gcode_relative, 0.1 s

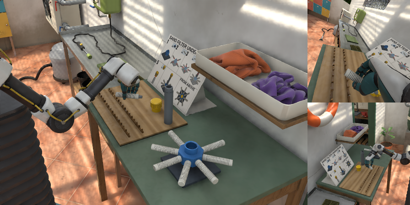R 556 -170 124, 1 23 -97, 73 66 16, 18, tips 16 28 125, 21 61 126, 4 61 125, -12 60 122, -28 57 109. Base. Camera -153 -1169 832, 56 64 -53, 75 -67 -1

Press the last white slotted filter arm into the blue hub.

G91 G1 X0.5 Y-24.2 Z1.6 A0.0 B-0.4 C-5.7 S3.1
M100 (thumb) -1.3 -1.0 0.0
M100 (middle) -0.2 0.8 1.0
